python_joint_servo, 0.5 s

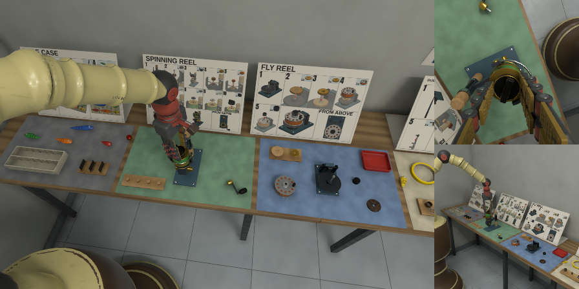R joints 46 13 23 95 0 49 -97, 417 -404 207, 0 -1 -100, -77 63 -1, 40. Torso joints 158. Base. Camera -58 -470 932, 54 -7 -84, -17 -99 -2
arm.servo_j([0.807, 0.220, 0.398, 1.658, -0.003, 0.855, -1.690])
arm.gripper.move(0.040)
torso.move(0.158)
base.move(0.000, 0.000, 0.000)

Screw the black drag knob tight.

arm.servo_j([0.810, 0.218, 0.404, 1.655, 0.005, 0.852, -0.648])
arm.gripper.move(0.030)
